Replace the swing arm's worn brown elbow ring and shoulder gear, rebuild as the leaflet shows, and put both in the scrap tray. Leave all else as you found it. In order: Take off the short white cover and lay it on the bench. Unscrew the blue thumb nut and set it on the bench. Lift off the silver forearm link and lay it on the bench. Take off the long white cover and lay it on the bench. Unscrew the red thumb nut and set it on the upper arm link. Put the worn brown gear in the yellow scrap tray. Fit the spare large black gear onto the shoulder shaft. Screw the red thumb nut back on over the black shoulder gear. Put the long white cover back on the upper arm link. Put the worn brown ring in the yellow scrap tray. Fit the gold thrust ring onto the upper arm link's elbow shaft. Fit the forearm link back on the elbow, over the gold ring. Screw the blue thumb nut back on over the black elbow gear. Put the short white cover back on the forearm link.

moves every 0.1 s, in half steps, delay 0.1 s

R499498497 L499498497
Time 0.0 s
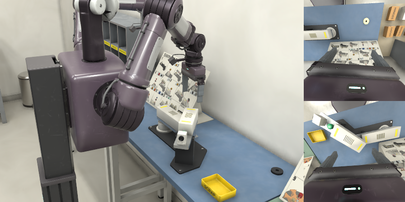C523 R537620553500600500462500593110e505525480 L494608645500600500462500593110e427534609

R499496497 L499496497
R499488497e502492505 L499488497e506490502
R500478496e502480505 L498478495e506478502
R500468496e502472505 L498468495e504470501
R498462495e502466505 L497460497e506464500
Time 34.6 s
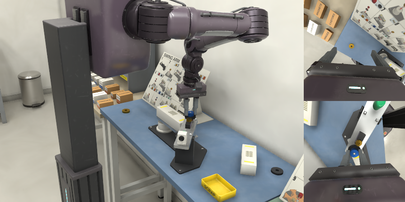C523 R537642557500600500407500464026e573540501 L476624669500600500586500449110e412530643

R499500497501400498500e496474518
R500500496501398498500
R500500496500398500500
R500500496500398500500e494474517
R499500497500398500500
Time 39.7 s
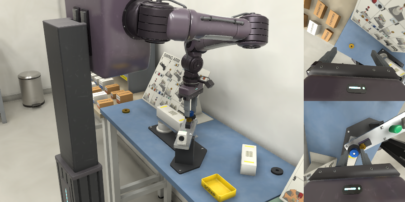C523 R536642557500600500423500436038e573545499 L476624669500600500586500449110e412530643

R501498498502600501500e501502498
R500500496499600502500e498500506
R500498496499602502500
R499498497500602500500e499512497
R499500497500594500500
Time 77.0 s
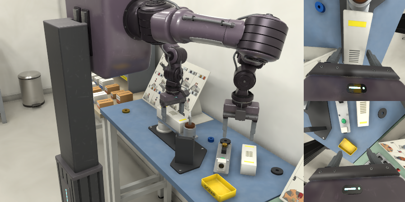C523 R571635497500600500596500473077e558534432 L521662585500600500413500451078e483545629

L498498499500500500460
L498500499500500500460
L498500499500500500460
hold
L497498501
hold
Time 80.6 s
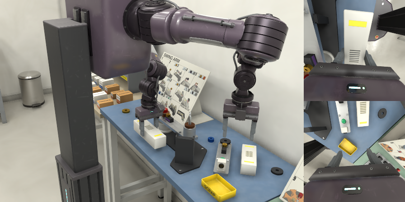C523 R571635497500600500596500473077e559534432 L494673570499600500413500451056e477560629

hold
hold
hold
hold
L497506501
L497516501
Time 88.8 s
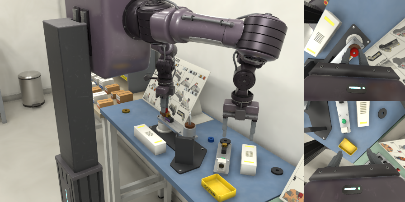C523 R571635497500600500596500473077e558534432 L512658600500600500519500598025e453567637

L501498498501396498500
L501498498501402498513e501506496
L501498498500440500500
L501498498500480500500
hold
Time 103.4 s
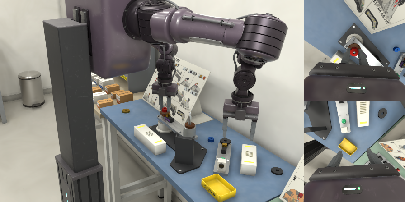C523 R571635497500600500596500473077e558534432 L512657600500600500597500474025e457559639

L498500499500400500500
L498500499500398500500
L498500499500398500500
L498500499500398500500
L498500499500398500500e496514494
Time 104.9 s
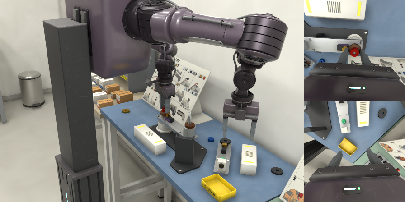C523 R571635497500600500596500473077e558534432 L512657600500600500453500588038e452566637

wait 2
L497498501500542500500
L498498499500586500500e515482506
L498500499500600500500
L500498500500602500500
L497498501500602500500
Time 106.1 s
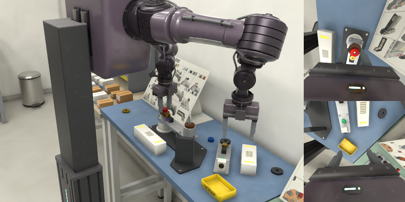C523 R571635497500600500596500473077e558534432 L512657600500600501590500544038e458558639

L497498501500602500500
L498500499500600500500
L498500499498600499500
L497498501498602499500e515476501
L497498501500602500500
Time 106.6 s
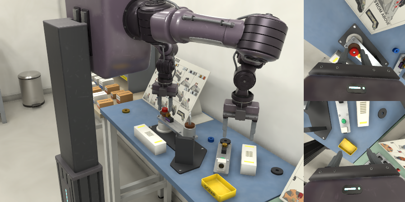C523 R571635497500600500596500473077e558534432 L513657600500600500591500458038e461553640

L498498499500600500500
L496498499500600500500
L497498501500602500500e523472496
L497500501500602500500
L498500499500602500500
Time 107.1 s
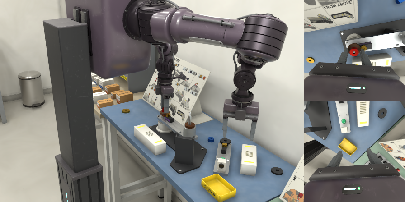C523 R571635497500600500596500473077e558534432 L512657600500600500516500401038e465546640

L496498500500600500500
L497498501500600500500e512486496
L497498501500602500500
L497500501500594500500e505496498
L498500499498558499500
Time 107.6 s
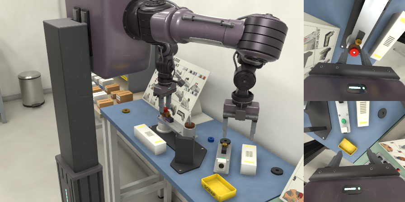C523 R571635497500600500596500473077e558534432 L512657600500600501426501432038e469541639

hold
L497498501500502500500
L497498501500500500462
hold
hold
hold
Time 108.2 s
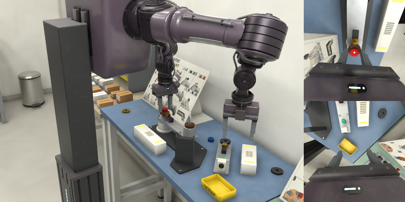C523 R571635497500600500596500473077e558534432 L513657600500600500411500454038e469541639

hold
hold
hold
hold
L497500501500456500500
L497500501500412500500
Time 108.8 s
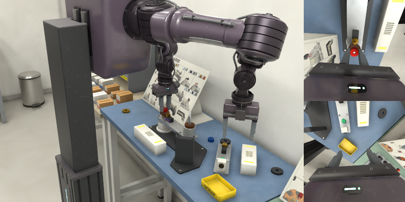C523 R571635497500600500596500473077e558534432 L513657600500600500411500453025e469541639

L496498500500398500500
L496498499500398500500
L496500499500400500500
L496500499500400500500
L496500499500398500500
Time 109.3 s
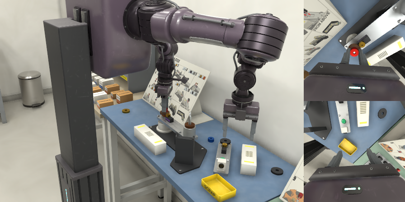C523 R571635497500600500596500473077e558534432 L513657600500600500493500400025e463549640

L496500499500398500500e490522498
L496500499500398500500
L496500499500400500500
L496500499500400500500
L496500499500398500500e492518497
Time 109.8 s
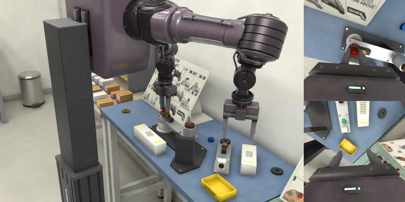C523 R571635497500600500596500473077e558534432 L513657600500600500573500431025e460554640

L496500499500398500500
L496500499500398500500
L496500499500398500500
L496500499500398500500
L498500499500400500500e498514495
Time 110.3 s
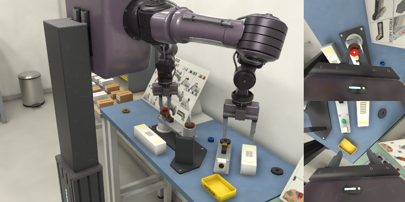C523 R571635497500600500596500473077e558534431 L512657600500600500597500523025e456560639

L499500497500400500500
L499500497500398500500
L498500499500398500500
L498500499500398500500
L498500499500398500500e504498500
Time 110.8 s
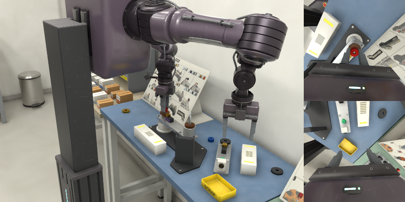C523 R571635497500600500596500473077e558534432 L512657600500600500535500594025e453565638

L498500499500400500500
L498500499500406500513
L498500499500442500500
L498500499500480500500
Le506494502
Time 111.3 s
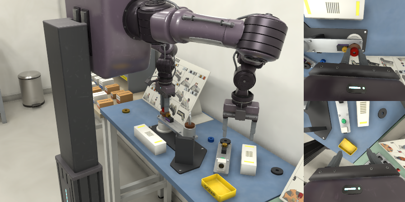C523 R571635497500600500596500473077e558534432 L512657600500600500453500588029e452567637

hold
hold
hold
hold
L498498499500544500500
L498498499500588500500
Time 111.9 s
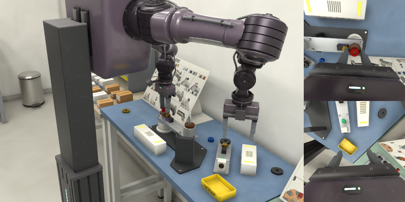C523 R571635497500600500596500473077e558534432 L513657600500600500453500588038e453566637

L497498501500600500500
L497500501500602500500
L497500501500602500500e512478507
L496498499500602500500
L498498499501600498500
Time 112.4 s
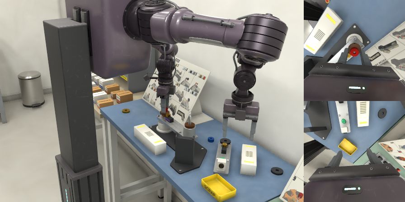C523 R571635497500600500596500473077e558534432 L512657600500600500542500591038e455562639

L497498501500600500500
L497498501500602500500e516476504
L497500501500602500500
L498500499500600500500
L498498499500600500500
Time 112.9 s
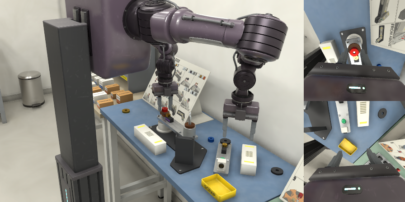C523 R571635497500600500596500473077e558534432 L512657600500600500599500515038e459556640

L498498499500602500500
L496498500500602500500e517476500
L496498500500602500500
L497498501500602500500
L498500499500600500500
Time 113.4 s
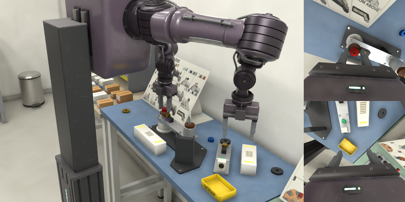C523 R571635497500600500596500473077e558534432 L512657600500600501568500426038e462550640

L498500499500600500500e520476497
L496500500500602500500
L497498501500602500500
L497498501499600502500
L498498499499600502500
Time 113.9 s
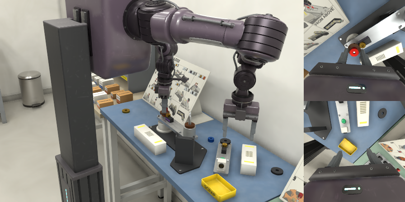C523 R571635497500600500596500473077e558534431 L512657600500600501476501403038e467544639

L498498499498600499500e508492496
L496500500498594499500
L497500501500558500500
L497498501500520500500
hold
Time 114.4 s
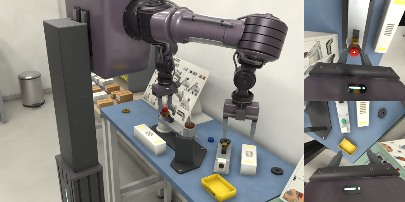C523 R571635497500600500596500473077e558534432 L513657600500600500412500453038e470540638

L497500501500498500462
hold
hold
L496498499
hold
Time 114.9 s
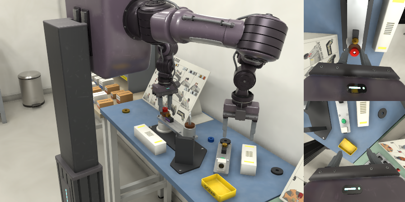C523 R571635497500600500596500473077e558534432 L513657600500600500412500453028e470540638

hold
hold
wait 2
L498498499501458498500
L498498499501414498500
L498498499501398498500
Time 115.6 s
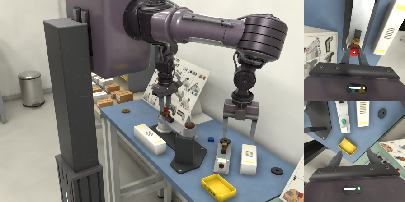C523 R571635497500600500596500473077e558534431 L512657600500600500425500434025e469541639

L498498499501398498500
L498498499501398498500
L498496499501398498500e487520501
L498496499501398498500
L498496499501398498500
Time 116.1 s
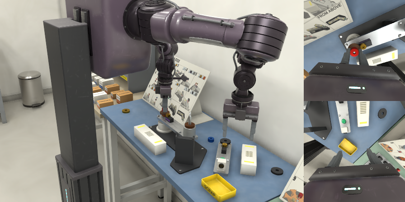C523 R571635497500600500596500473077e558534431 L512657600500600500513500401025e464548640

L498496499500398500500
L498496499500400500500
L498496499501400498500e492516497
L498496499500398500500
L498496499500398500500
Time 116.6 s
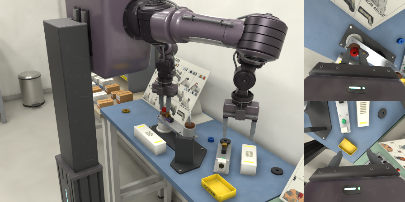C523 R571635497500600500596500473077e558534431 L512657600500600500590500455025e459554640

L498496499500398500500
L498496499500398500500
L498496499500400500500e495514496
L498494499500400500500
L498494499500398500500
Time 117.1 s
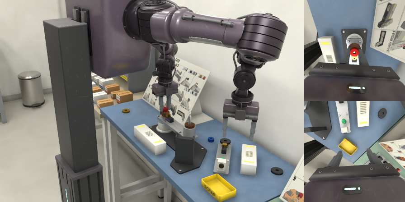C523 R571635497500600500596500473077e558534432 L512657600500600500582500558025e455561639

L498494499500398500500
L498494499500398500500
L498494499500398500500e498512495
L498494499500400500500e504498500
L498494499500400500500e506496500
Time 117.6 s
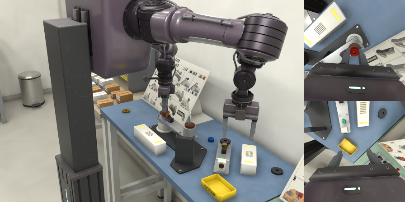C523 R571635497500600500596500473077e558534432 L512657600500600500497500600025e453564638

L498494499500406500500
L496496499500442500500
L496500499500480500500
hold
hold
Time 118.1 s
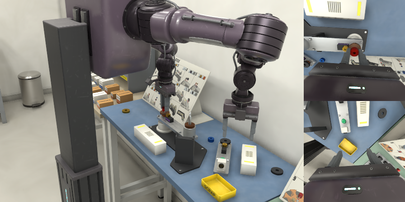C523 R571635497500600500596500473077e558534432 L513656600500600500453500588025e453565638

L496482499e511480506
L496466499e515464512
L499458497500504500500e517460511
L501458492500510500500e523460508
L508470479500520500500e533466502
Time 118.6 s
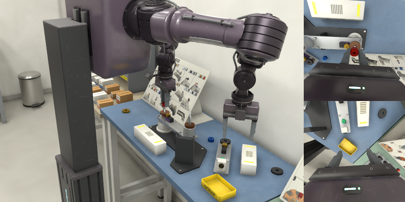C523 R571635497500600500596500473077e558534432 L513649599500600500455500589025e455559640

L514486469500530500500e545472493
L519498466500536500500e554472488
L519504466500536500500e550480485
L517506466500536500500e543494482
L515506465500536500500e540502479
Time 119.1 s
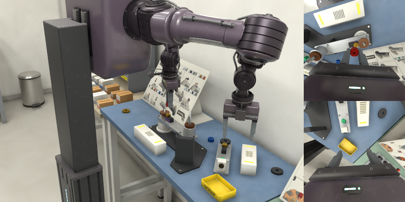C523 R571635497500600500596500473077e558534432 L518647591500600500484500599025e466551638

L515506465500536500500e538502478
L517504466500536500500
L517506466500536500500
L516506468500536500500
L513504471501530498500
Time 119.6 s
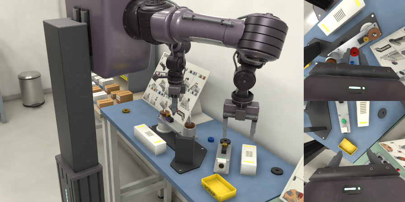C523 R571635497500600500596500473077e559534432 L523649581500600500519500598025e477552632

L511502476501524498500
L505502487500516500500
L500500496
L498500499498502499500
hold
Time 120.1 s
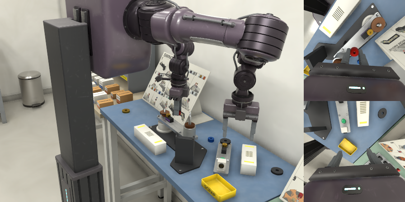C523 R571635497500600500596500473077e559534432 L526650577500600501535499594025e482552628

hold
L496498499
L496502499
L497520501
L497540501
L497552501
